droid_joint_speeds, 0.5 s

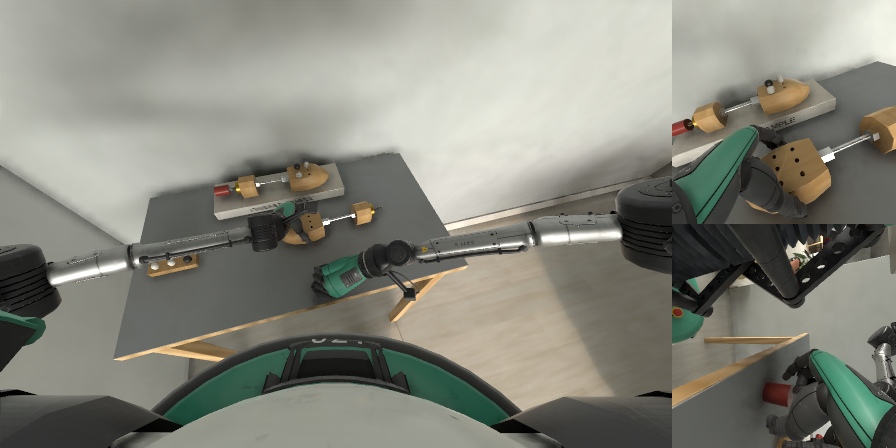R joints 71 41 -119 109 -62 9 56, 302 28 826, 47 47 -75, -70 72 1, 35, tips 15 12 124, 15 81 125, 6 44 74, -10 40 66, -21 39 60. L joints 46 47 -84 108 8 -56 110, 452 94 827, 11 -35 -93, -95 -31 0, 77, tips 15 1 126, 24 -90 126, 6 -91 125, -11 -43 56, -22 -42 51. Torso joints 347. Base. Head 0 54. Camera 87 0 1392, 55 0 -83, 0 -100 0

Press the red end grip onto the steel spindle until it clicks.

[0.00, 0.00, 0.00, 0.00, 0.00, 0.00, 0.00, 0.77, 0.000, 0.011, 0.000, 0.000, -0.016, 0.000, 0.000, 0.000, 0.000, 0.000, 0.000, 0.000, 0.000, 0.000, 0.000, 0.00, 0.00, 0.00, 0.00, 0.00, 0.00, 0.00, 0.36, 0.000, 0.000, 0.000, 0.000, 0.000, 0.000, 0.000, 0.000, 0.000, 0.000, 0.000, 0.000, 0.000, 0.000, 0.000, 0.000, 0.000, 0.000, 0.000, 0.00, 0.00]
